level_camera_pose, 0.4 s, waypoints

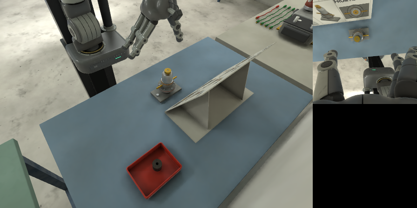R 11 357 548, 0 100 -1, -87 -1 -50, 152, tips 0 -93 176, 30 122 160, 0 90 178, -30 119 162. Camera 631, 0 80 60, 100 -1 0
R503589387500600499413499450152t500500500i500500500m500500500r500500500

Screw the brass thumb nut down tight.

R500586387501600499413500450152i500504496r500506494
